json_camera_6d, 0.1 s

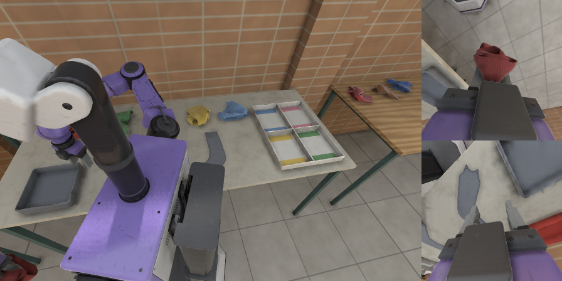R -540 90 813, -3 65 76, -97 -19 12, 60. L -604 405 584, -3 65 76, -44 68 -59, 29. Base. Camera 1667, 3 -65 -76
{"right": {"position": [-0.540, 0.090, 0.813], "rotation": [-0.222, 0.735, -0.641, -0.975, -0.186, 0.124], "gripper": 0.060}, "left": {"position": [-0.604, 0.405, 0.584], "rotation": [0.897, 0.356, -0.264, -0.442, 0.675, -0.591], "gripper": 0.029}, "base": [0.000, 0.000, 0.000]}

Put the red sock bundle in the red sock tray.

{"right": {"position": [-0.539, 0.089, 0.814], "rotation": [-0.222, 0.735, -0.641, -0.975, -0.186, 0.124], "gripper": 0.060}, "left": {"position": [-0.604, 0.404, 0.585], "rotation": [0.896, 0.356, -0.264, -0.442, 0.674, -0.592], "gripper": 0.028}, "base": [0.005, 0.000, -0.072]}
